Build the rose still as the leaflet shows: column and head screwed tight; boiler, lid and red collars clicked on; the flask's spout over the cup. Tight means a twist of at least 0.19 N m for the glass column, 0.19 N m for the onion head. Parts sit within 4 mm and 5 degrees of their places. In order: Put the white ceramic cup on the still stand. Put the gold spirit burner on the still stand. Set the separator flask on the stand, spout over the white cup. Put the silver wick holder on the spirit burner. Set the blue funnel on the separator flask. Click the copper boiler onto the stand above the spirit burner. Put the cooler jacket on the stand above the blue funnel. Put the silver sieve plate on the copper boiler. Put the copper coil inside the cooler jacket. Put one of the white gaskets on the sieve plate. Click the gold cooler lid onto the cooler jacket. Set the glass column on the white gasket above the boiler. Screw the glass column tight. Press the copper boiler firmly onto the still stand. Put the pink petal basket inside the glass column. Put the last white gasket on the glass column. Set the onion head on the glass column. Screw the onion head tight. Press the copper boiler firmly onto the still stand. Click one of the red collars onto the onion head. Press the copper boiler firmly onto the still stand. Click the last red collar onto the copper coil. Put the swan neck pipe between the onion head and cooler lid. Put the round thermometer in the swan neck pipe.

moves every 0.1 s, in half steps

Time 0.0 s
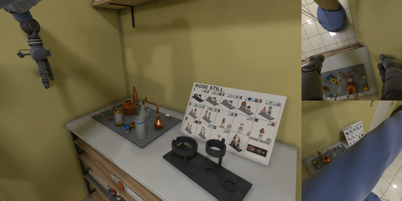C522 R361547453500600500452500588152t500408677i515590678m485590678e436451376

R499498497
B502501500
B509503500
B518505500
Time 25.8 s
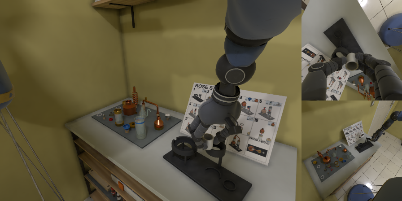C522 R546580354496595531401499490024t500475676i515518678m485524678e506461235

R549514468496470498500
R547520477496470498500
R546526480496470498500
R545534486496470498500
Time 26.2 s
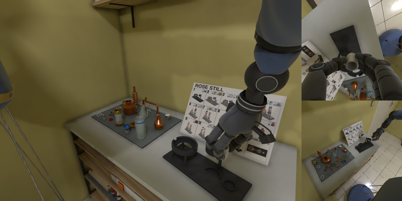C522 R557586349490596527405499467024t500475676i515518678m485524678e510460240

R541540494496472498500
R537540498496474498500
R532540498496478498500
R527540500496482498500
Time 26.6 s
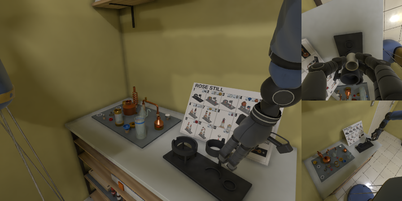C522 R565595349485596523413498451024t500475676i515518678m485524678e518459251

R519540503496486498500
R511538505499490497500
R502536505
R499534506501498498500
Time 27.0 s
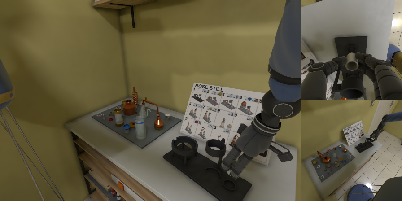C522 R568604350484596521416498445024t500475676i515518678m485524678e522460259

R497534505
R496532507
R496526504
R496518503
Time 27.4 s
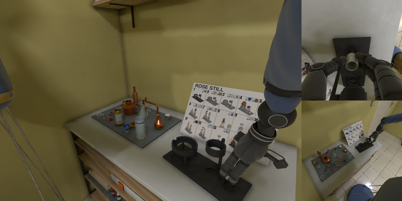C522 R568612351484596521417498445024t500475676i515518678m485524678e525462263

R496512503
R496504503
hold
hold
hold
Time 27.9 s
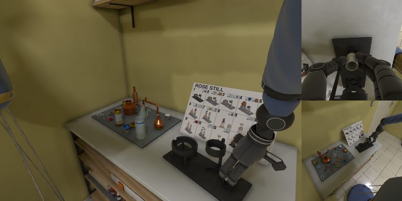C522 R567613351484596521417499445024t500475676i515518678m485524678e525462264

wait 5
R496500498498500499500
R496504498e505512509
R496510498496500498500e505516512
R495516497495500497500e509516518
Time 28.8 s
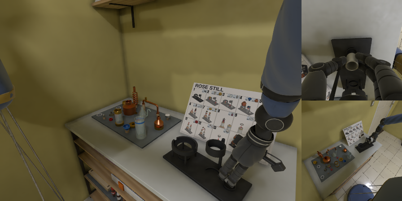C522 R567615351485597520417498445024t500475676i515518678m485524678e525464265

R496512500495500497500e507512517
R496506500
R496502498498500499500
hold
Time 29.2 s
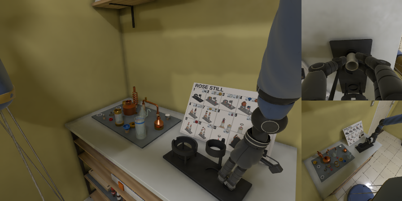C522 R567617351486598517417498445024t500475676i515518678m485524678e526465266

hold
hold
hold
R497500501
R497502501
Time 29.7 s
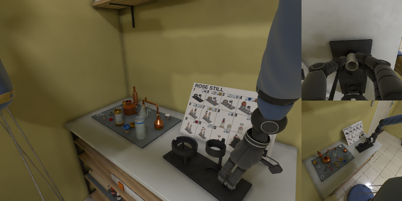C522 R567618351486598517417497445024t500475676i515518678m485524678e526465267

R497502501
R497502501
R498502499
R498496499
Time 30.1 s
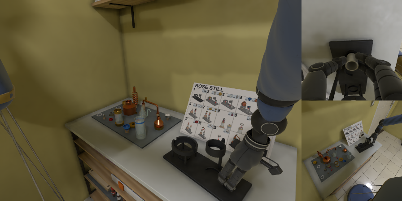C522 R567619351486598517417497445024t500475676i515518678m485524677e526465267

hold
R496496500
hold
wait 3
R498496499t500510497i500496498m500488496
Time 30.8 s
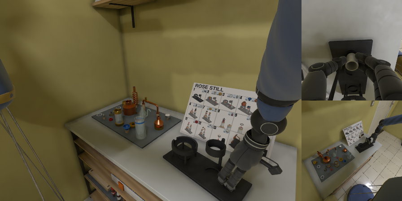C522 R567619351486598517417498445024t500475676i515518678m485524677e526465267

R498494499
R501494498
R501496498
R500498500
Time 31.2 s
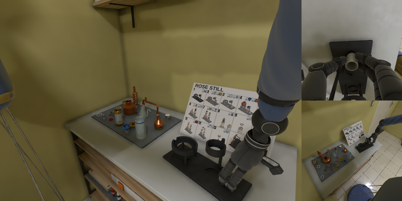C522 R568618350486598517417497445024t500474676i515518677m485524677e526465267

hold
R499498502
R498500499
R498502499
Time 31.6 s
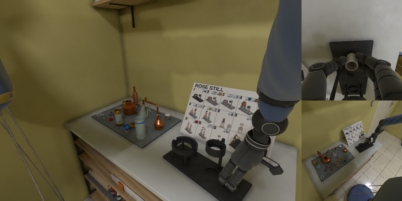C522 R568619351486598517417497445024t500474676i515518677m485524677e526466267

R497502501
R496500500
R496500498
R496500498
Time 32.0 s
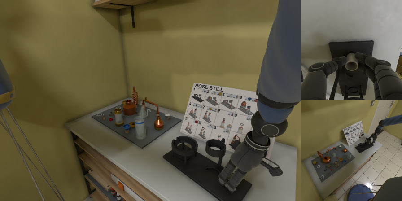C522 R568620351486598517417497445024t500474676i515518677m485524677e527466268

R498502499
R498502499
R497496501
hold
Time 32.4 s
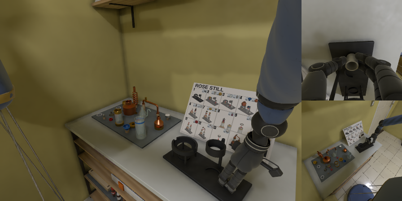C522 R568620351486598517417498445024t500474676i515518677m485524677e527466268

hold
hold
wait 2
Rt500509497i500498499m500489496
Rt500504499i500499500m500495499
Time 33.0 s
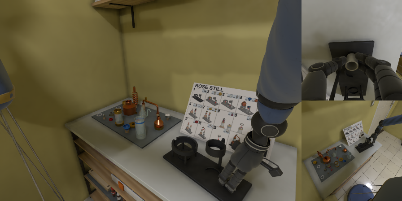C522 R568620351486598517417498445024t500474676i515518677m485524677e527466268

Rt500499500i500501500m500501500
Rt500498500i500502500m500502500
Rt500497500i500503500m500503500
Rt500496500i500504500m500503500
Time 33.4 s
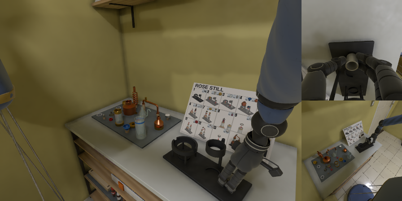C522 R568620351486598517417498445030t500472676i515521677m485527678e527466268

Rt500490500i500514500m500509500
R498496499t500489500i500517500m500511500
hold
hold
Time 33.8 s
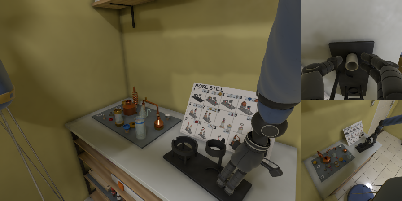C522 R568620351486598517417497445054t500461676i515536678m485537678e527466268

hold
hold
R496490498
R497482496
R500474496
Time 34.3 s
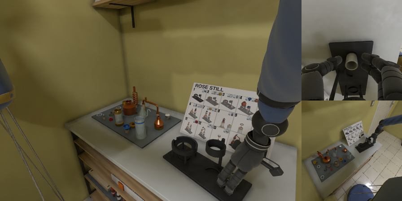C522 R568619350486598517417497445056t500460676i515538678m485538678e526466267

R500468496t500499500i500501500
R501456494500502500500
R502444492500506500500t500498500i500502500m500502500
R500438491498508499500
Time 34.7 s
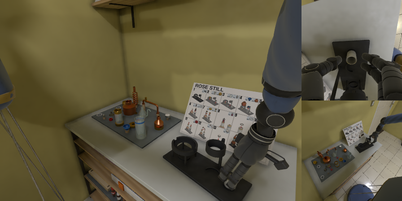C522 R569611349487598517416498447057t500459676i515539678m485539678e524463262

R498434490498512499500t500497500i500504500m500504500
R498430490498516499500
R498426490496520498500t500496500i500505500m500504500
R493428496496522498500
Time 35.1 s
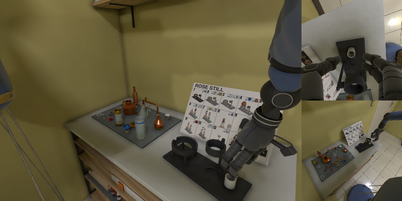C522 R569596347490598517410499457063t500456676i515542677m485542678e519461253

R487434503496522498500t500496500i500504500m500504500
R485444508496524498500t500496500
R482454513496524500500t500496500i500504500m500504500
R475468523496526500500t500496500m500504500
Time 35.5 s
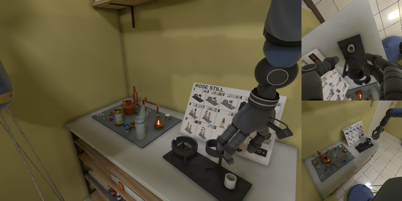C522 R566584348495598516404499473072t500452676i515546677m485546678e516459248

R471476532493528501500t500496500i500504500m500504500
R465484539493530501500t500496500i500504500m500504500
R464488542493530501500t500496500i500504500m500504500
R462490541495528502500t500496500i500504500m500505500e521494530
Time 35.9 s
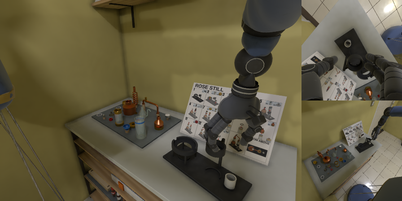C522 R560581355497599513400498495080t500448676i515551677m485550678e519459252

R462490541495528502500i500504500e520492532
R461490543495530502500t500496500i500505500m500505500e521494535
R462492541495530502500e522498537
R462492541495530502500t500495500i500505500m500504500
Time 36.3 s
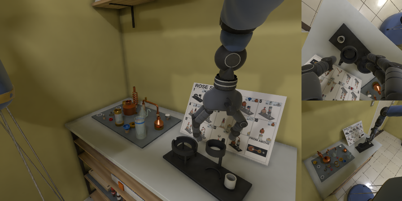C522 R552580364499600509402497517090t500443676i515555677m485555678e523458260

R460492540493528501500
R459490542494528499500t500495500i500504500m500505500
R458490544496530500500t500497500m500503500
R460490545495530502500t500495500i500505500m500505500
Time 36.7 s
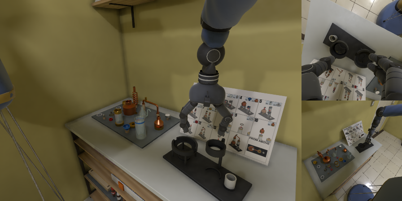C522 R544579373501600505408498539099t500439676i515559678m485560678e527457269

R461492543495528502500t500498500i500503500m500503500e524494554
R466492537495524502500t500496500i500504500m500504500
R472492531496520500500t500498500
R479494521497516501500t500497500i500503500m500503500
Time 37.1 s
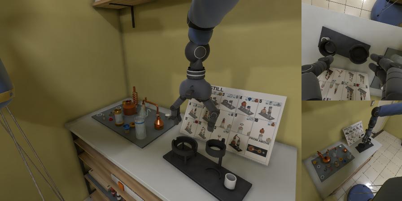C522 R538578381500600501417500555106t500435676i515563678m485563678e532456279

R485494513497512501500
R492494507
R496496504
hold
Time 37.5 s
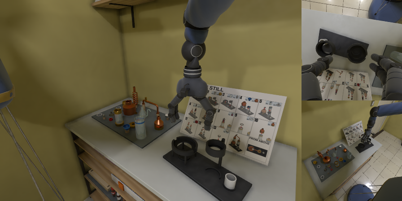C522 R536577383500600500420500560109t500433676i515565678m485565678e533456282

hold
hold
R490496511500502500500
R481494524
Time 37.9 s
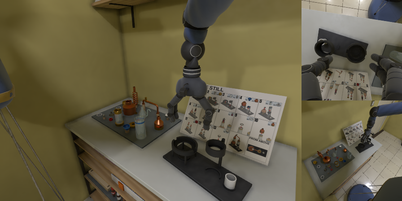C522 R535577385500600500420500560109t500433676i515565678m485565678e533456283

R471494541500504500500
R464496554500506500500e515498550
R456496567500506500500e518496567
R448494574500506500500e518498576
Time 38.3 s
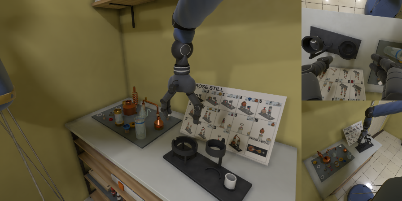C522 R527577397500600500423500563109t500433676i515565678m485565678e536456294

R444492582500508500500e518500585
R447494581500508500500e516502586
R448496582500508500500e513504587
R448494582502508501500e508500587
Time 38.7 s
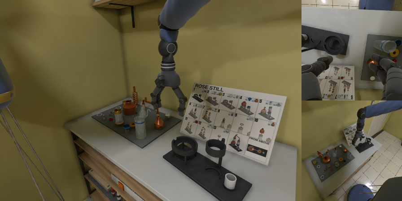C522 R517576414500600500427500568109t500433676i515565678m485565678e539455314

R446492583502508501500
R445494580501506498500e502474595
R441500578500506500500e497478601
R444490582500508500500e494492593
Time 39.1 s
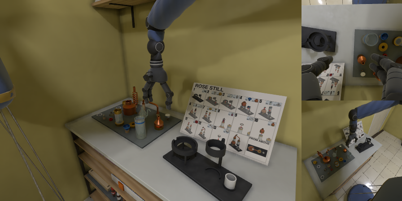C522 R505576432500600500431500572109t500433676i515565678m485565678e540452336

R446492578502508501500e490504584
R448494577502508501500
R446496578500508500500
R444496582500508500500e483500594
